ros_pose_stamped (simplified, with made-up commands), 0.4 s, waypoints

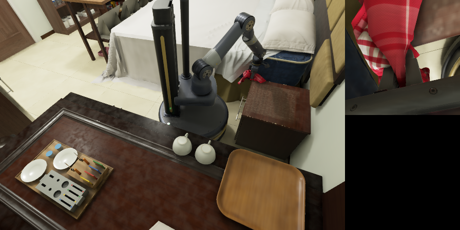R 482 259 17, 0 0 -100, -33 -94 0, 11. Base. Camera 34 -1028 996, -13 64 -75, 99 11 -8
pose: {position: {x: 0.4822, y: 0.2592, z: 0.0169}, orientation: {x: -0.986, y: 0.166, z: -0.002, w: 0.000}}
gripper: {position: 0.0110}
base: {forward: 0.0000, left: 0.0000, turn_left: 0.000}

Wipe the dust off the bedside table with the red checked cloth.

pose: {position: {x: 0.4806, y: 0.2610, z: 0.0166}, orientation: {x: -0.986, y: 0.165, z: -0.001, w: 0.001}}
gripper: {position: 0.0059}
base: {forward: -0.0001, left: 0.0000, turn_left: 0.000}
